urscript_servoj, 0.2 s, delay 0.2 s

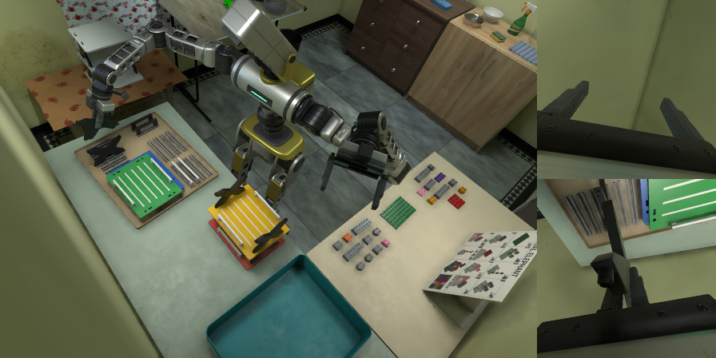R joints 93 75 -96 90 81 -64 23, 517 -456 249, 42 -4 -91, 9 100 0, 12. L joints 145 92 -87 116 -117 80 -146, 392 490 652, 93 34 -17, -34 94 0, 110. Torso joints 477. Base. Camera 875 558 1268, -51 -30 -81, -64 76 12
servoj([1.6260, 1.3083, -1.6787, 1.5770, 1.4178, -1.1091, 0.3999]) # right
rq_move(228) # right
servoj([2.5314, 1.6009, -1.5239, 2.0259, -2.0454, 1.3914, -2.5408]) # left
rq_move(0) # left
set_torso([0.477])
set_base([0.000, 0.000, 0.0000])

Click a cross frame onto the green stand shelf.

servoj([1.6336, 1.1830, -1.7495, 1.7565, 1.2793, -1.1111, 0.7447]) # right
rq_move(255) # right
